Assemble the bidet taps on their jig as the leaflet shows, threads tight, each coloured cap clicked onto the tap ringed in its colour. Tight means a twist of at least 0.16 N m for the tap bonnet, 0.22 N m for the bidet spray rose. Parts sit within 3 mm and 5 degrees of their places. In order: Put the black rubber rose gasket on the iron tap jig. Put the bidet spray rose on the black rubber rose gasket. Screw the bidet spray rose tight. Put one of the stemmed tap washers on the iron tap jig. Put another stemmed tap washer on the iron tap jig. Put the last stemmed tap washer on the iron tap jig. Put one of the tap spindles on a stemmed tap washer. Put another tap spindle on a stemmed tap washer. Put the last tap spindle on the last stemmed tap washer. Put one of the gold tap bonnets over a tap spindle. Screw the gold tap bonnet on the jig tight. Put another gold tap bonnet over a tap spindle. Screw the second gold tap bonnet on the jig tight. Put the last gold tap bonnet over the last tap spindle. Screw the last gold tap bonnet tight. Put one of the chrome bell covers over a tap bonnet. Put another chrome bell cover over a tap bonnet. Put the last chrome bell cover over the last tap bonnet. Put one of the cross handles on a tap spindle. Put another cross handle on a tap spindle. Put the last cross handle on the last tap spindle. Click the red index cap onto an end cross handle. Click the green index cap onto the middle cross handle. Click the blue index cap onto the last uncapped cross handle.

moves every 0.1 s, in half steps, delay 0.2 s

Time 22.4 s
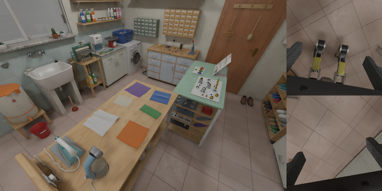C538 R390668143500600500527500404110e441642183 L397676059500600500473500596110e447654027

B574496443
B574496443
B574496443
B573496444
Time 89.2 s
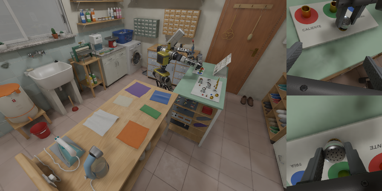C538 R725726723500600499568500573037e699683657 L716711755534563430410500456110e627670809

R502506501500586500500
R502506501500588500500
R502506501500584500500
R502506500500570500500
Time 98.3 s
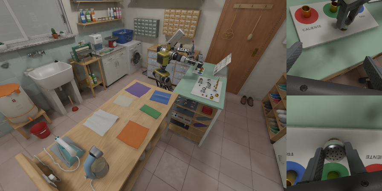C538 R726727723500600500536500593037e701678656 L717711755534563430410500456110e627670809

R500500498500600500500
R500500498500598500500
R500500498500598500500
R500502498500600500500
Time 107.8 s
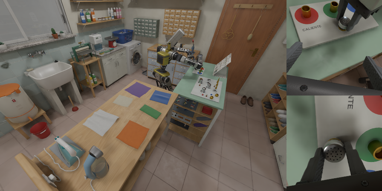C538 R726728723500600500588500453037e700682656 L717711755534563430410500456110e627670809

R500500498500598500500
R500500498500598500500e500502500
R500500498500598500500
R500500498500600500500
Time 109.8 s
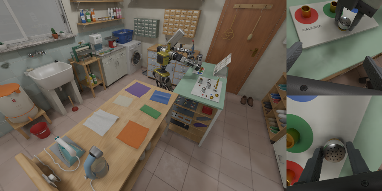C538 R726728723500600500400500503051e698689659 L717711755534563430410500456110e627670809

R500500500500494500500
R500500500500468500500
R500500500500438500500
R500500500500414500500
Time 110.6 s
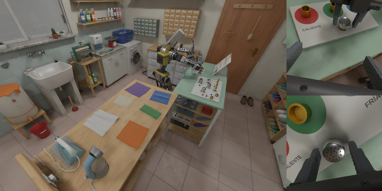C538 R726728723500600500428500430051e699687658 L717711755534563430410500456110e627670809

R500500498500398500500
R500500500500398500500
R500500502500398500500
R500500500500398500500
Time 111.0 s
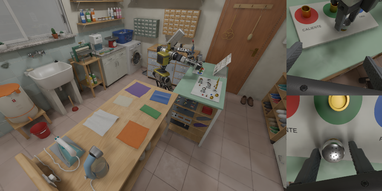C538 R726728723500600500488500401051e699685657 L717711755534563430410500456110e627670809

R500500500500398500500
R500498500500398500500
R500498500500398500500
R500500500500398500500
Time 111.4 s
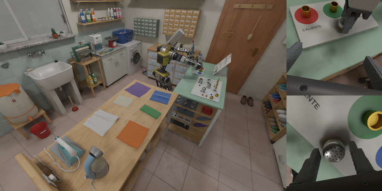C538 R726728723501600500568500427051e700682656 L717711755534563430410500456110e627670809

R500500500500398500500
R500500500500398500500
R500500500498398500500
R500500500498398500500
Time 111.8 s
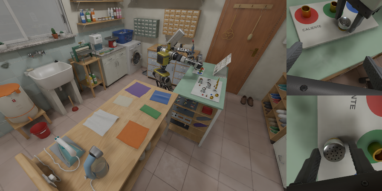C538 R726728723501600500600499495051e700681656 L717711755534563430410500456110e627670809

R500500500500396500500
R502500500500396502500
R502500500500398502500
R500500500500398500500
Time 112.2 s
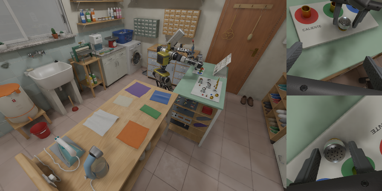C538 R726728723500600500574500567051e700679656 L717711755534563430410500456110e627670809

R500498500500398500500
R500498500500398500500
R498500500500400500500
R500500500500408500500
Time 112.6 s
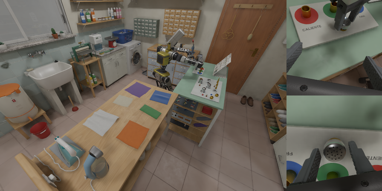C538 R726727723500600500506500600051e701678655 L717711755534563430410500456110e627670809

R500500500500424500500
R500500500500456500500
R500500500500484500500
hold
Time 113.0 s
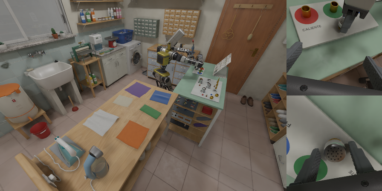C538 R726728723500600500455500589051e701677655 L717711755534563430410500456110e627670809

R500500500500500500497
hold
R500500500500500500497
hold
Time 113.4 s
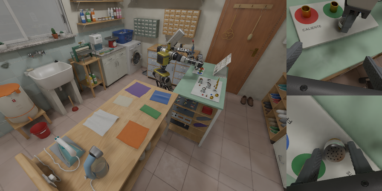C538 R726727723500600500452500588048e701677655 L717711755534563430410500456110e627670809

R500502500500502500497
hold
R500500500500500500497
hold
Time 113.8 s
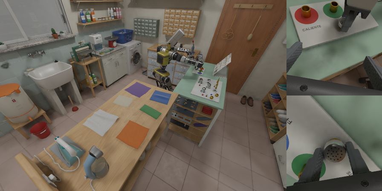C538 R726728723500600500453500588042e701677655 L717711755534563430410500456110e627670809

R500500500500500500497
hold
R502500500500500500497
hold
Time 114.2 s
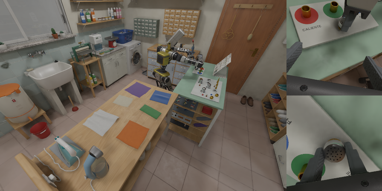C538 R726728723500600500453500588037e701677655 L717711755534563430410500456110e627670809

R500500500500504500500
R500500500500520500500
R500500500500542500500
R500500500500568500500
R501500498500588500500
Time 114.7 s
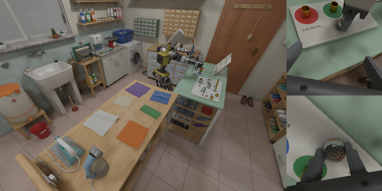C538 R726728723500600500467500595037e701677655 L717711755534563430410500456110e627670809

R501500498500598500500
R501500498500600500500
R501500498500600500500
R501502498500600500500
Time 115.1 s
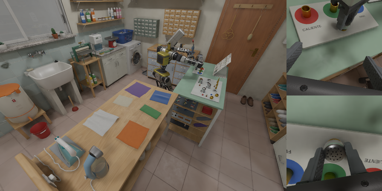C538 R726728723500600500536500593037e700679655 L717711755534563430410500456110e627670809

R501500498500598500500
R501500498498598500500
R501500498498600500500
R501500498500600500500
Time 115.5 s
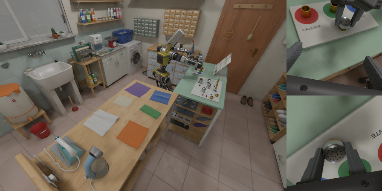C538 R726728723500600500590500544037e700680656 L717711755534563430410500456110e627670809

R501500498500598500500
R501500498500598500500
R499500496500600500500
R499500496498600500500
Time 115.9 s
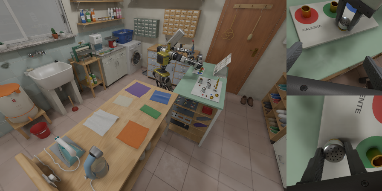C538 R726728723500600500598500480037e700681656 L717711755534563430410500456110e627670809

R499500496498598500500
R499500496500598500500
R499500496500600500500
R500500498498600500500
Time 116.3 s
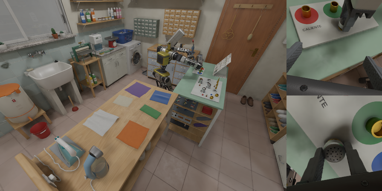C538 R726728723500600500559500419038e700683656 L717711755534563430410500456110e627670809

R502500500498600500500
R501500498500602500500
R501500498500602498500
R501500498498600499500
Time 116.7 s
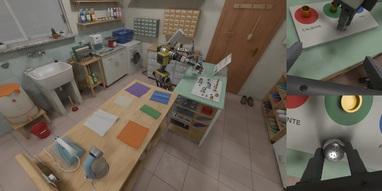C538 R726728723500600500488500401038e699685657 L717711755534563430410500456110e627670809

R501500498498600500500
R501500498500602500500
R501500498500602500500
R501502498500596500500
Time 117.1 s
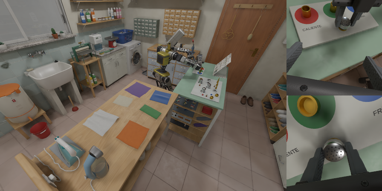C538 R726728723500600500418500443038e698688658 L717711755534563430410500456110e627670809

R500502500500580500500
R498502500502558500500
R500502502502532500500
R500500500
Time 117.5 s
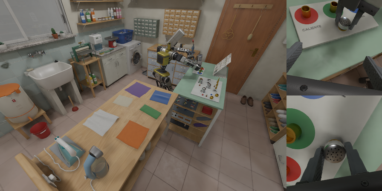C538 R726728723500600500400500498038e698690658 L717711755534563430410500456110e627670809

hold
hold
R500500500500500500513
hold
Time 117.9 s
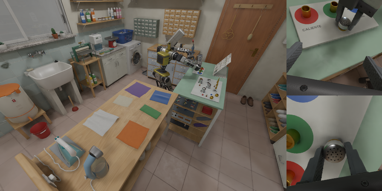C538 R726728723500600500400500503037e698690658 L717711755534563430410500456110e627670809

hold
hold
R500500500500486500500
R498500500500460500500
R498500500500438500500
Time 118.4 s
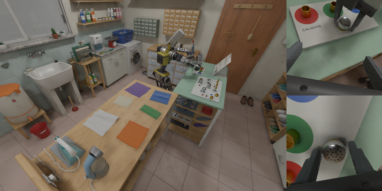C538 R726728723500600500400500502050e698690658 L717711755534563430410500456110e627670809

R500500502500424500500
R500500500500424500500
R500500500500430500500
R500500500500448500500
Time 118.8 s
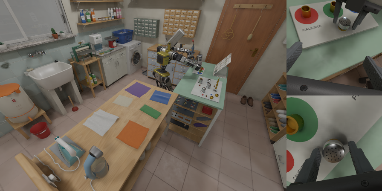C538 R726728723500600500408500462050e698688658 L717711755534563430410500456110e627670809

hold
R500500500500496500500
hold
R500500500500500500495
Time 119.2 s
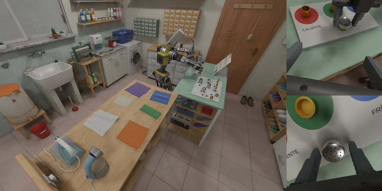C538 R726728723500600500428500431050e698687658 L717711755534563430410500456110e627670809

hold
R500500500500500500495
hold
R500500500500500500495
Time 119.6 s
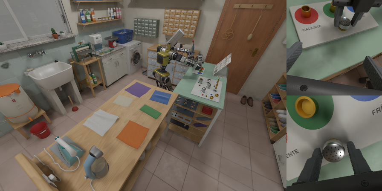C538 R726728723500600500428500430040e698687658 L717711755534563430410500456110e627670809

hold
R500500498500500500495
hold
R500500498500500500495
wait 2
R500500498500506500500
R500500498500514500500
R500500498500524500500
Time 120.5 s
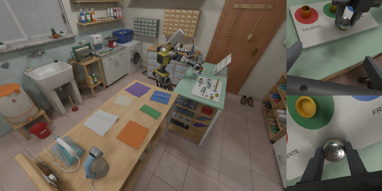C538 R726728723500600500428500431038e698687658 L717711755534563430410500456110e627670809

R500500498498530500500
R498500499498534500500
R498500499500534500504
R500500498500534500500
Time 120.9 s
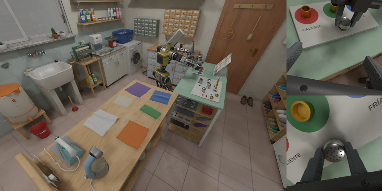C538 R726728723500600500417500444037e698688658 L717711755534563430410500456110e627670809

R500500498500534500500
R500500498500536500500
R498500499500534500504
R498500500500528500500
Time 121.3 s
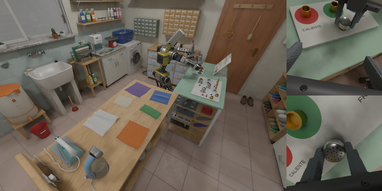C538 R726728723500600500406500465038e698689658 L717711755534563430410500456110e627670809

R498502500500520500500
hold
R500502500500504500500
hold
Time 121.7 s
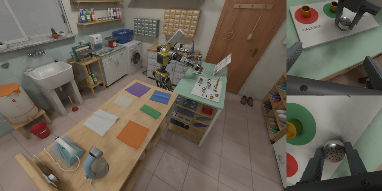C538 R726728723501600500402501482038e698689658 L717711755534563430410500456110e627670809

hold
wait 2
R500500500498500500490
hold
R500500500500502502500
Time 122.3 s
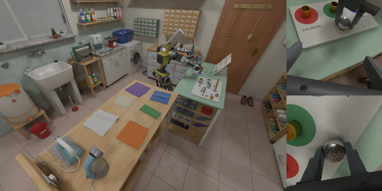C538 R726728723501600500401501483037e698689658 L717711755534563430410500456110e627670809

R500500500500504502500
R500500500500506500500
hold
hold
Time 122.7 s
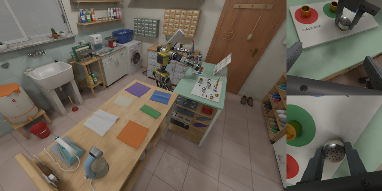C538 R726728723500600500401500484037e698689658 L717711755534563430410500456110e627670809

R500500500500502500516
hold
hold
hold
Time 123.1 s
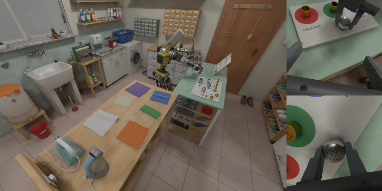C538 R726728723500600500401500485046e698689658 L717711755534563430410500456110e627670809

hold
hold
R500488500
R500472500
R502450500e510470500
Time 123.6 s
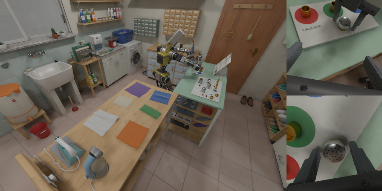C538 R726727723500600500401500486053e698689659 L717711755534563430410500456110e627670809

R500436494500500500503e515450492
R495436472500494500500e511440468
R487446448500488500494e500440442
R482466426500482502500e483456424
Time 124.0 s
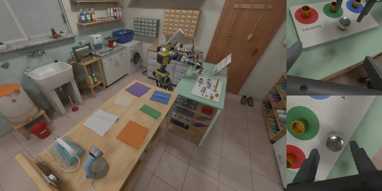C538 R726715720501600500401501484056e700680656 L717711756534563430410500456110e627670809

R478486413500478502496
R479496408500476500500
R480498410500478500500
R480498410499478502500
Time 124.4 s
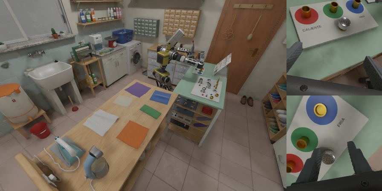C538 R722710705501600500404501471047e697673642 L717711755534563430410500456110e627670809

R482498410499478502496
R482498410500478500500
R479500408500478500500
R479500408500478500500
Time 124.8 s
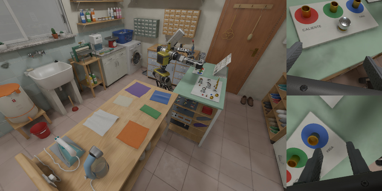C538 R717710682500600500411500454043e681664620 L717711755534563430410500456110e627670809

R477498409500476500496e421452448
R477496409498476500500e419456456
R479496408500478500500
R477498409500478502500
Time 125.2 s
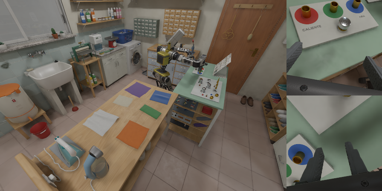C538 R713709665501600500420501440039e668656611 L717711755534563430410500456110e627670809

R476498411500478500495
R478498413498478500500
R482498412498476500500
R482500410500476500500e438490491
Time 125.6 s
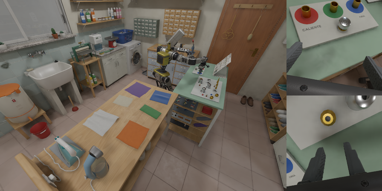C538 R707709645501600500431500428034e650646604 L717711755534563430410500456110e627670809

R479500406500478500496e440496492
R479500408498478500500e448496497
R480500412498476500500e456498499
R481502416500476500500
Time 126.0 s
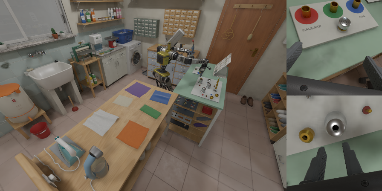C538 R703709625500600500444500417030e637643602 L717711755534563430410500456110e627670809

R482508420500478500500
R487522439498484500500
R493534463498492500503
R497544480
